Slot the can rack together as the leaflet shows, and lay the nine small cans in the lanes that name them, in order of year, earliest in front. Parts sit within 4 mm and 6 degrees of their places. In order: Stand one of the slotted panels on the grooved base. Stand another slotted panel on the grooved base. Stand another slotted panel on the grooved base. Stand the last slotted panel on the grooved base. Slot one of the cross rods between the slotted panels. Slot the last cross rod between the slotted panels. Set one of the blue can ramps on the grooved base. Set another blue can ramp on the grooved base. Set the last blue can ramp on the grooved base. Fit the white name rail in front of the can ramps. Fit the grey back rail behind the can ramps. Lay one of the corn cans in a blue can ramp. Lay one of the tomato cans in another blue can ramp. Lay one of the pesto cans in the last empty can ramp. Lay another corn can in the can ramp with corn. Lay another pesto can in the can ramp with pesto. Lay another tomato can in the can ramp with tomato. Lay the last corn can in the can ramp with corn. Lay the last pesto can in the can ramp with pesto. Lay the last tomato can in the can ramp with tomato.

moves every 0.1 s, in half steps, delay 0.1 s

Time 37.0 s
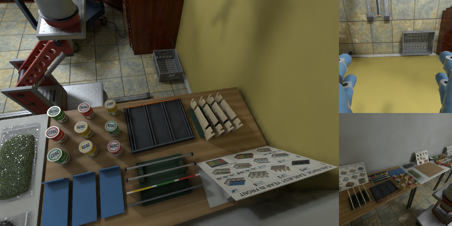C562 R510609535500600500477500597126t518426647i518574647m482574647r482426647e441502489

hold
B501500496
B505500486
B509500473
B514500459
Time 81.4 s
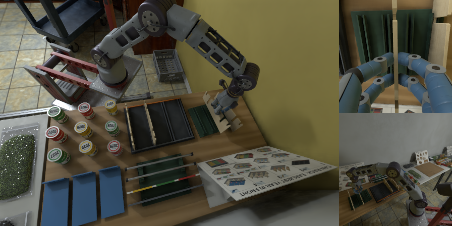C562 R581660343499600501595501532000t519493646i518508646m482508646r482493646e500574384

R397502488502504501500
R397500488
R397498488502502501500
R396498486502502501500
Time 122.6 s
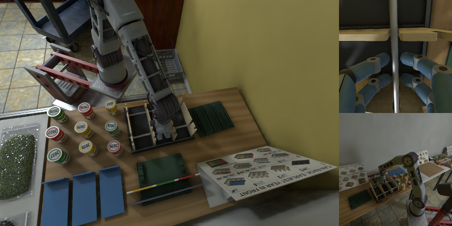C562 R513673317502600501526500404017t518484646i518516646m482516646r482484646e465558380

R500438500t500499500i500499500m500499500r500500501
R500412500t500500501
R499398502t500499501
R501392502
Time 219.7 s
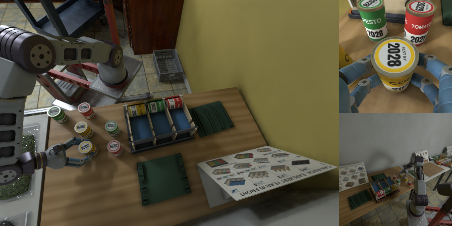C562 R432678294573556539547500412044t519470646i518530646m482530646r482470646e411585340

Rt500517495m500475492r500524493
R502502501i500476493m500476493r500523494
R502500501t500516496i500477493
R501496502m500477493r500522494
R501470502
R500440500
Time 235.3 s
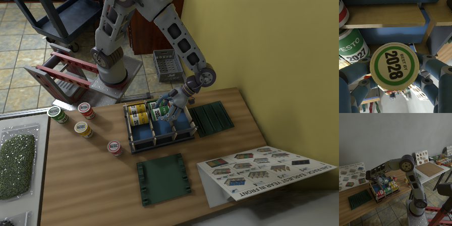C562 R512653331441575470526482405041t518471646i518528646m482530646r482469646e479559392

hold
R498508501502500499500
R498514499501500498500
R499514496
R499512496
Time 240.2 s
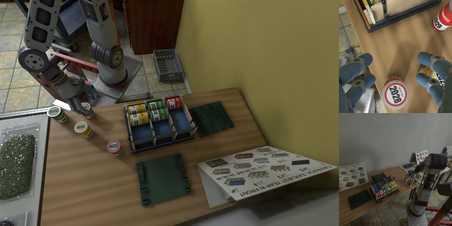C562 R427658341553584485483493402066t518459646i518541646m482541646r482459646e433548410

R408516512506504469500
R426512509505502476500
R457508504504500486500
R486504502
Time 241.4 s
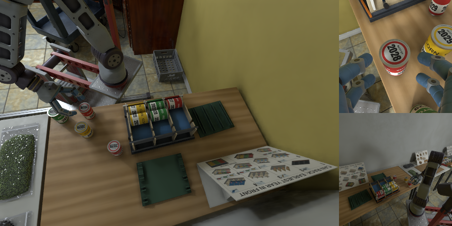C562 R413668342569571486480501402066t518459646i518541646m482541646r482459646e414552394

R532544495
R520526496
hold
hold
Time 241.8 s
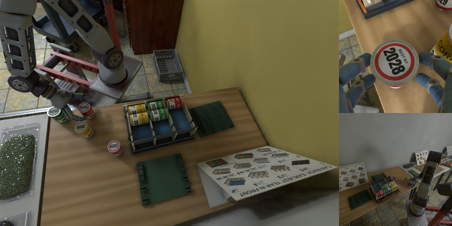C562 R420677341569571486480501402066t518459646i518541646m482541646r482459646e411554389

Rt500502500i500498500m500498500r500502500
Rt500505500i500495500m500495500r500505500
Rt500508500i500492500m500492500r500508500
Rt500510500i500489500m500489500r500511500
Rt500503500i500495500m500495500r500505500
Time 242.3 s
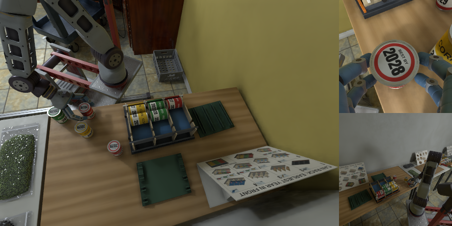C562 R420677341569571486480501402054t518465646i518535646m482536646r482464646e412554389

Rt500512498i500483497m500483497r500517497
Rt500501500i500499500m500500501r500499500
Rt500503500i500496500m500495500r500505500
Rt500512497i500483495m500481495r500519495
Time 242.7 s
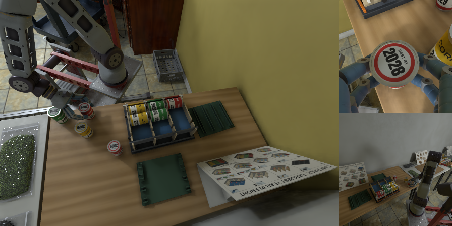C562 R420677341569571486480501402045t519469646i518530646m482531647r482468646e412554389

Rt500521494i500470490m500469489r500531490
hold
R500502500t500516495i500476492m500474492r500526492
Rt500513496i500480494m500478494r500522494
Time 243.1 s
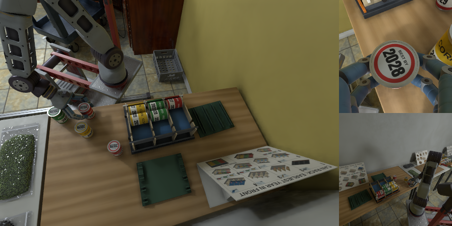C562 R420677341569571486480501402041t519471646i518528646m482530646r482470646e412554389

R500500500t500511497i500482495m500481495r500519495
Rt500510497i500484496m500482495r500518495
Ri500485496m500483496r500517496
Rt499509497m500484496r500516496
Ri500486496
R499496498i500485496r500517496
R499472498t500512497i500483495m500481495r500519495
R499444498i500482495m500480494r500521494
R498430501t500513497
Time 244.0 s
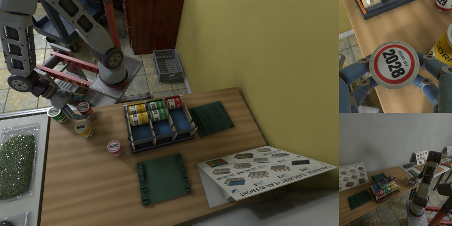C562 R419673341569571486480501402041t518471646i518528646m482530646r482470646e415552393

R496434501t500512497
R496458501
hold
Rt500511498i500483496m500481495r500519495
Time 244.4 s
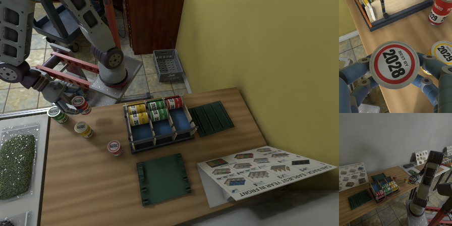C562 R419662341569571486480500402041t519471646i518528646m482530646r482470646e420550398

hold
R504498499
R527490499498498509500t500510498i500484496m500483496r500517496
R555480496497496520500i500485496m500484496
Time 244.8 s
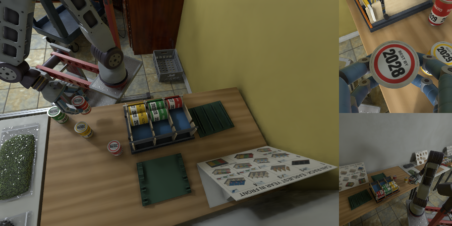C562 R420662341569571486480500402041t519471646i518528646m482530646r482470646e423550400

R578472496495496526500t500509497i500486496m500485496r500516496
R591468497494496531500t500508498i500487497r500515497
R595464497495494535500
R595464497495494535500r500516496
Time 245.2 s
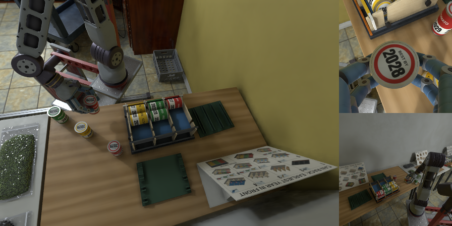C562 R437657340553584486484493402042t519471646i518528646m482530646r482469646e439547419

R593468498496494530500
R575474499497496524500
R537486498
R510494499499500502500
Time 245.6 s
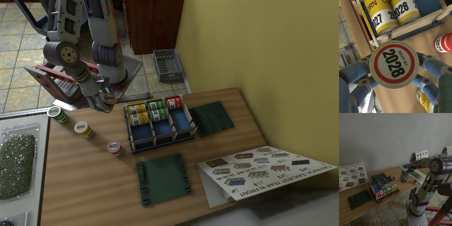C562 R453652340535592486489489401042t519471646i518528646m482530646r482469646e439548432

hold
hold
R498500499
R509494489499498504500
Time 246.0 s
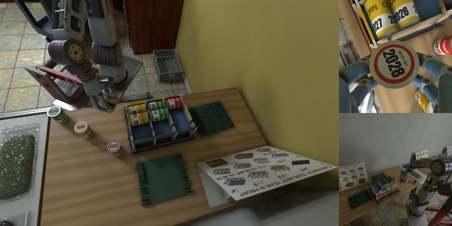C562 R454651340534593485490488401042t519471646i518528646m482530646r482469646e439548432

R529484471498498513500
R554476455498496523500
R575472449496494530500
R589474455495494533500
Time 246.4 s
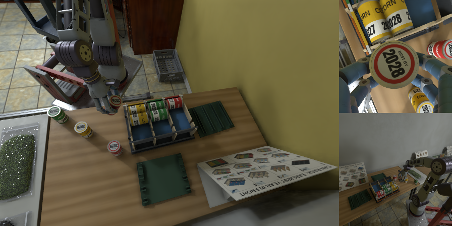C562 R460648334525596485493486401042t519471646i518528646m482530646r482469646e437548429

R599480469495494533500
R603488483495494533500
R606496492495494533500
R607500496495496533500
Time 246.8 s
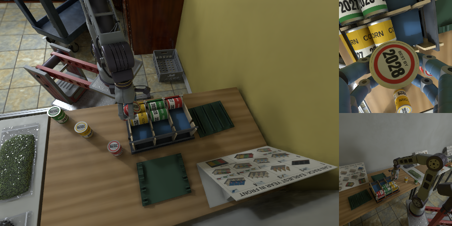C562 R482644327498598481503481402042t519471646i518528646m482530646r482469646e441547412

R608502498494496531500
R608502498496494530500
R608502498497494532500
R606504500497494532500
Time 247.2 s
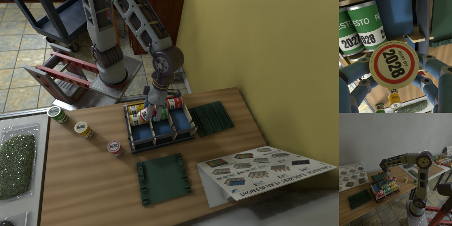C562 R505644327475594477512480403042t519471646i518528646m482530646r482469646e459551398

R606508507495494533500
R599516519495494535500
R587528535495494535500
R567534543496494530500
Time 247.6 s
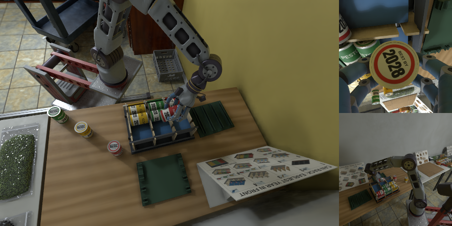C562 R527647329453584473521481404042t519471646i518528646m482530646r482469646e483561391

R548536544497496526500
R530526533499498517500
R515512516
hold
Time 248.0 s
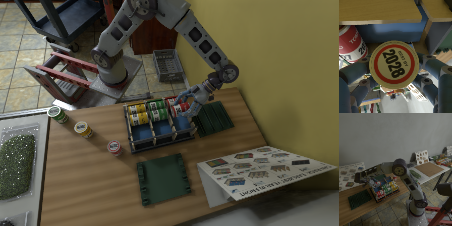C562 R536653337441575470526483405042t519471646i518528646m482530646r482469646e494567392

hold
R498508499500500500500
R497514497
R499514496
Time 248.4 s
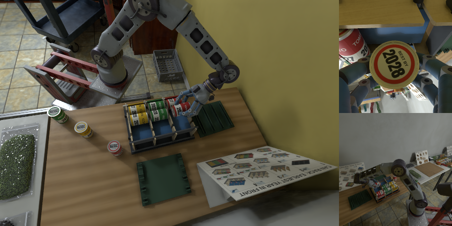C562 R536654337441575470526483405042t519471646i518528646m482530646r482469646e495567391

R499512496
R494512495
R490512495499500502500
R495514497498500507500t499508498i501487497m501486497r501516496
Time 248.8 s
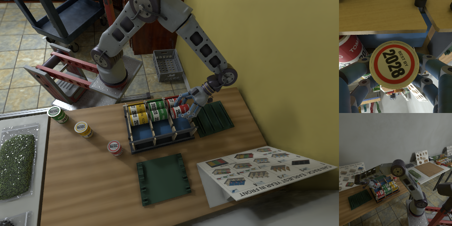C562 R535657336440575470526483405042t519471646i518528646m482530646r482469646e495568391

R504518499497502511500
R508520500497502511500
R508522500498502509500
R508526498i501487496m501485496r501516496
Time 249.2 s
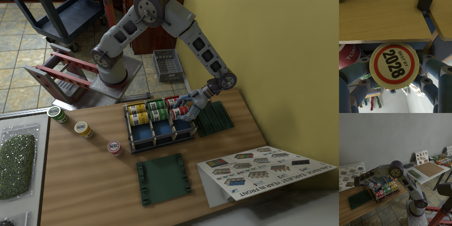C562 R535661336435569469527483405042t518471646i518528646m482530646r482470646e501573389

R505528496499500502500t500506498i501490497m501489497r501512497
R501516498t500502499i500497499m500496499r500504499
Rt500499500i500501500m500501500r500499500
hold
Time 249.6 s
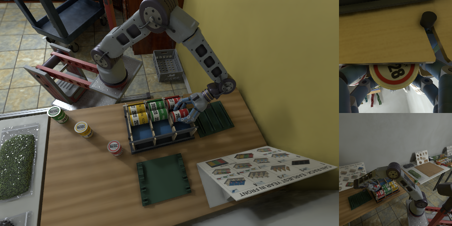C562 R536665336434568469527483405043t518470646i518529646m482530646r482469646e503575388

R500498500t500499500i500501500m500501500
R500494500i500501500r500499500
R501494502t500497500i500503500m500503500r500497500
R501496502t500495500i500507500m500506500r500495500
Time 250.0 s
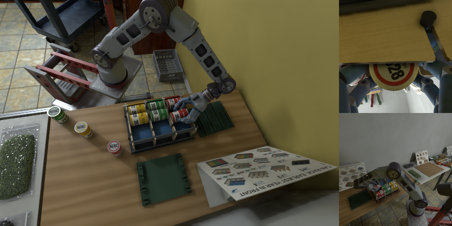C562 R536665336434568469527483405048t518467646i518531646m482531646r482468646e503574388

Rt500494500i500507500
hold
Rt500499500i500502500
Ri500500501
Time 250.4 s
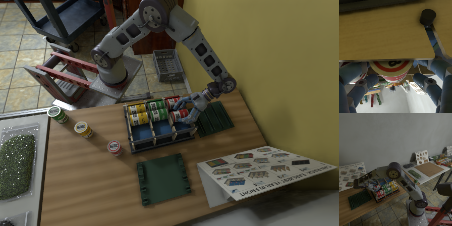C562 R536664336434568469527483405061t518461646i518538646m482536646r482464646e503574388

R500498500t500500501i500501500m500503500r500497500
R494476502501500498500t500497500i500503500m500504500r500495500
R485450504503500495500t500497500r500496500
R460444499504500484500
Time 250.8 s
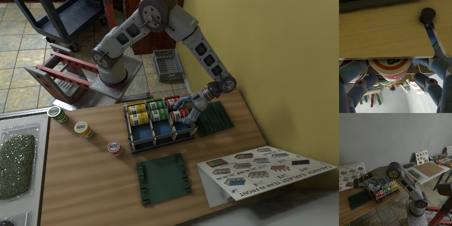C562 R535661336435569469526483405064t518460647i518539646m482539646r482461646e499571390

R435458490509498472500
R421466486511498466500t500501500
R420472484510498464500
R421476486510496464500
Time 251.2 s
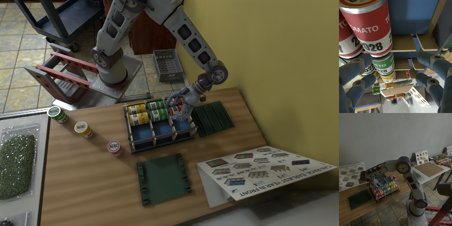C562 R522652334450583473524484404066t518459646i518541646m482540646r482459646e476557394

R419480488511496466500
R418484489511498466500
R419488486510498464500
R416492485512498463500
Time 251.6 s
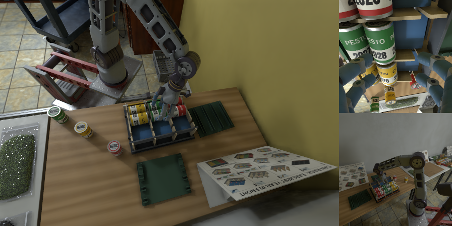C562 R505649331475595479522485404066t518459646i518541646m482540646r482459646e454549402

R414498485513498465500
R414502483511496466500
R415508481511496466500
R415510481511498466500
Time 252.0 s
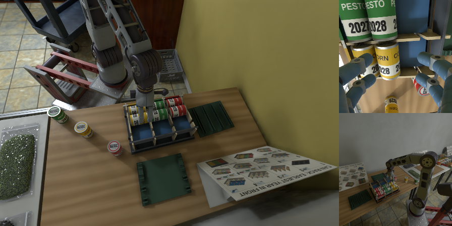C562 R487649328502599488521488403066t518459646i518541646m482540646r482459646e442548410

R416512483511498466500
R414512483511496466500
R414512483511496466500
R416512483509498466500
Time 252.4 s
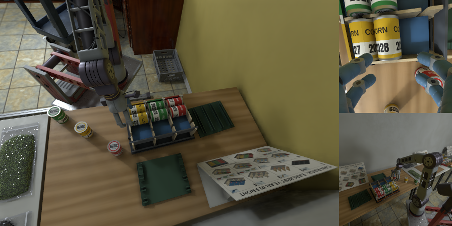C562 R469651324528596497520491402066t518459646i518541646m482540646r482459646e439548408

R416514483509498466500
R416514483511496466500
R416514485511496466500
R419514486511496466500
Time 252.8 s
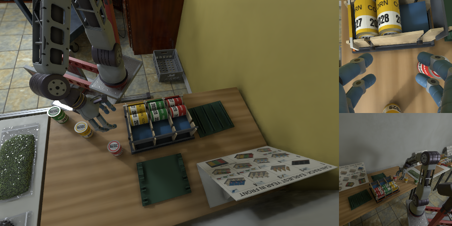C562 R452654321552585505519493402066t518459647i518541646m482540646r482459646e432550394

R417516487511496466500
R416516485511498466500
R416516483511498466500
R416514483511496466500
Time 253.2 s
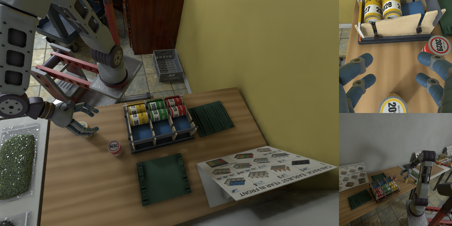C562 R434656318572568512520496402066t518459647i518541646m482540646r482459646e418557376

R416514485511496466500
R417516487511498466500
R419518486513498465500
R432514487510496470500
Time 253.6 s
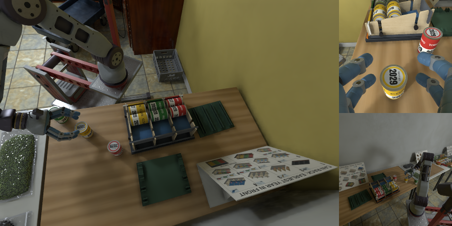C562 R416659314587546518521498402066t518459647i518541646m482540646r482459646e400571362

R447512488507498475500
R469506494504498484500
R489502497
R500500500
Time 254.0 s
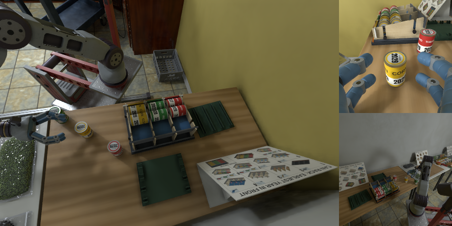C562 R407660312593531521523500403066t518459647i518541646m482540646r482459646e392579356

hold
R500502500
R511522501
R524550505
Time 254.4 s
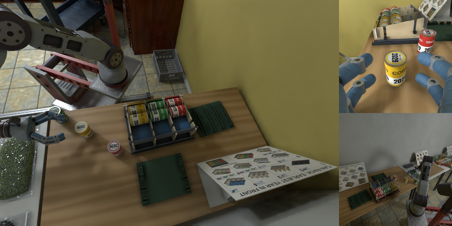C562 R408662313593531522523500403066t518459647i518541646m482540646r482459646e392580356

R538574508
R544582508
R548572509
R547550511
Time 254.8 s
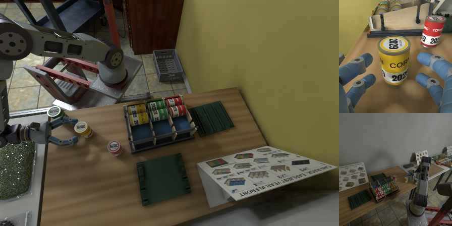C562 R417678314593530522523500403066t518459647i518541646m482540646r482459646e392585350

R532526509
R513508502
hold
Rt500501500i500499500m500499500r500501500
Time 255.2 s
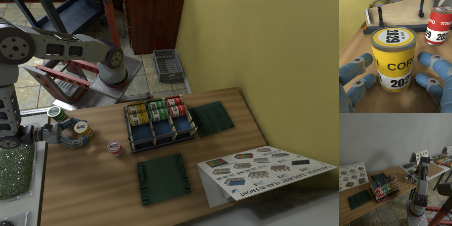C562 R421681315593531522523500403066t518459647i518541646m482540646r482459646e393586348

Rt500505500i500495500m500495500r500505500
Rt500508500i500492500m500492500r500508500
Rt500510500i500489500m500489500r500511500
Rt500505499i500493499m500493499r500507499
Rt500513497i500481496m500481496r500519496
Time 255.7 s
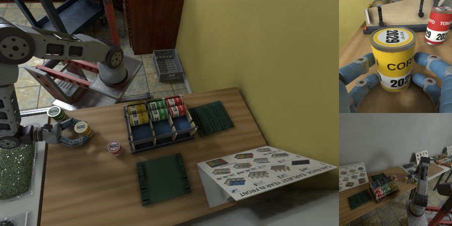C562 R421681315593531522523500403051t518467647i518533646m482533646r482467647e393585348

Rt500523492i500466488m500467488r500533488
Rt500528490i500461484m500462484r500538484
Rt500527491i500462485m500463485r500537485
Rt500526491i500463485m500465486r500536486
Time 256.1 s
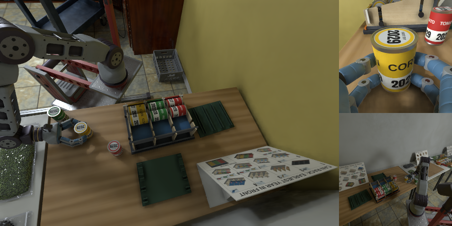C562 R421681315593531522523500403047t518469646i518531646m482530646r482469646e393585349

R501502502t500525492i500464486r500535487
R501500502m500466487
hold
hold
Rt500524493i500465487r500534488
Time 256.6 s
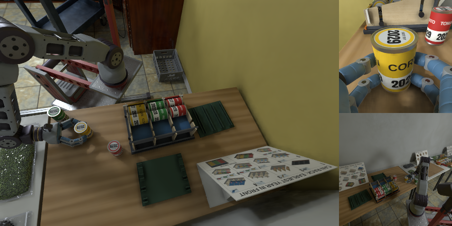C562 R421681316593531522523500403047t518469646i518531646m482530646r482469646e393585349

hold
R500496500
R500474500
R500444500i500466487m500467488r500533488
R500430500
R500434500t500523492
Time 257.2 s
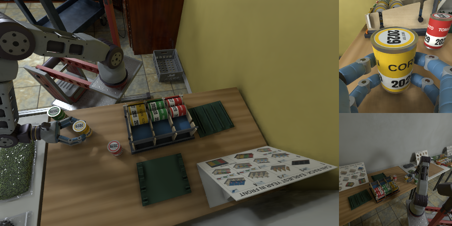C562 R421673316592531522523500403047t518469646i518531646m482530646r482469646e396580353

R500456500t500523493
R500482500
hold
hold
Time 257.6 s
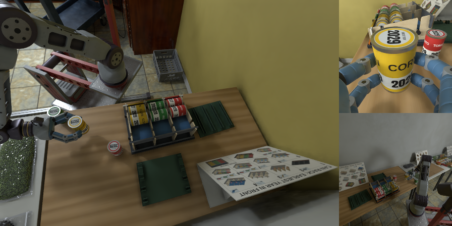C562 R421666316593531522523500403047t518468646i518531646m482530646r482469646e398577355

R516492499501498510500
R535484500500496523500
R550478500497496532500
R556478500495494535500
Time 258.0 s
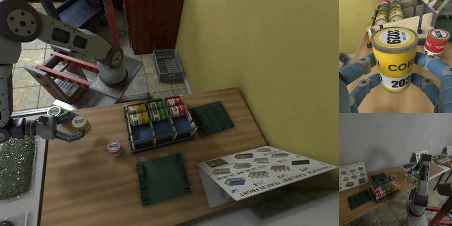C562 R427664316587544523525502403047t518468646i518531646m482530646r482469646e406570360

R559478502498492536500
R559478502499494538500
R559474502497494538500
R561472501497492538500
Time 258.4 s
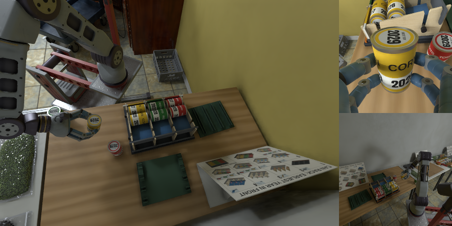C562 R440660316570567526528508404047t518468646i518531646m482530646r482469646e421560370

R561474501497494538500
R559474504497494538500
R559474504498494536500
R561474501498494536500
